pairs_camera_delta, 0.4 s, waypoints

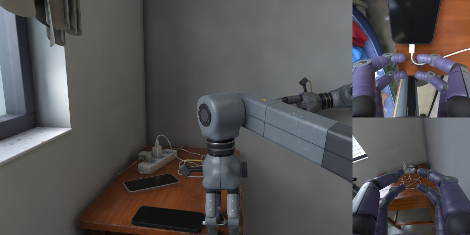R 325 -25 1075, -98 16 12, 13 6 99, 29, tips 22 -25 176, 22 24 176, -22 24 176, -22 -24 176. L 111 248 679, 8 98 19, 22 -20 95, 21, tips 22 20 156, 22 -20 156, -22 -20 156, -22 19 156. Camera 1132, 0 -98 -21

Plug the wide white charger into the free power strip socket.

R: position x=+0 y=+0 z=+0 grip=+1 thumb thumb_x=+0 thumb_y=+0 thumb_z=+0 index index_x=+0 index_y=+0 index_z=+0 middle middle_x=+0 middle_y=+0 middle_z=+0 ring ring_x=+0 ring_y=+0 ring_z=+0 | L: position x=-71 y=-89 z=+40 rotation rx=+7.1 ry=+5.7 rz=+23.0 thumb thumb_x=+0 thumb_y=+0 thumb_z=+0 index index_x=+0 index_y=+0 index_z=+0 middle middle_x=+0 middle_y=+0 middle_z=+0 ring ring_x=+0 ring_y=+0 ring_z=+0
